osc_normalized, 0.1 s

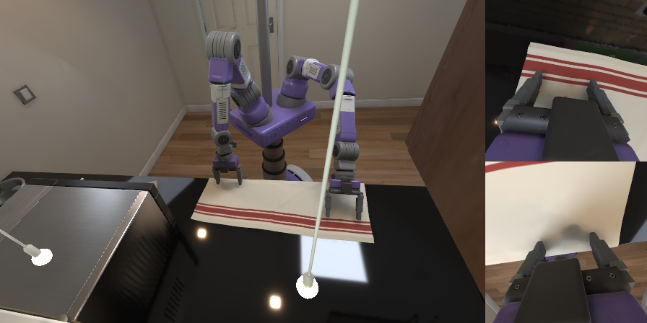R 221 -434 15, 10 -10 -99, -70 -71 0, 88. L 635 -221 20, 49 -53 -69, -73 -68 0, 90. Camera 865 -706 754, -64 35 -68, 58 81 -13

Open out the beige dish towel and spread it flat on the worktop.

[0.000, 0.000, 0.000, 0.000, 0.000, 0.000, -0.88, 0.000, 0.000, 0.000, 0.000, 0.000, 0.000, -0.92]
